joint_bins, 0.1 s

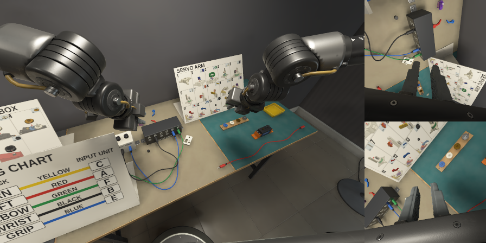R joints 115 38 -111 128 -71 -22 18, 544 -239 237, 56 3 -83, -27 -94 -21, 20. L joints 118 22 -104 134 -70 -17 103, 489 107 264, 51 -19 -84, 84 -9 53, 20. Torso joints 754. Base. Camera 129 -6 628, 67 -5 -74, -7 -100 0

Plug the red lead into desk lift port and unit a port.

127 128 128 127 129 128 127 47 128 128 128 127 128 128 127 47 128 130 128 126
